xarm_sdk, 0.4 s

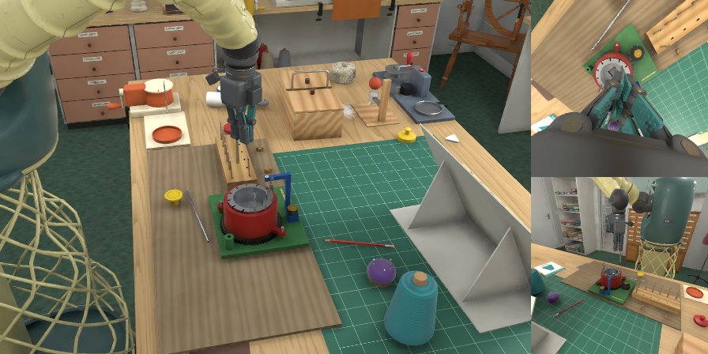R 576 -271 276, -1 0 -100, 90 43 0, 2. Base. Camera 218 -1276 919, 31 75 -58, 92 -38 0
arm.set_servo_cartesian([576.3, -270.8, 276.0, -179.7, -0.2, 115.7])
arm.set_gripper_position(14)
base.move(0.0, 0.0, 0.0)

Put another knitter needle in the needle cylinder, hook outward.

arm.set_servo_cartesian([566.7, -294.0, 275.7, -179.8, 0.0, 98.9])
arm.set_gripper_position(0)
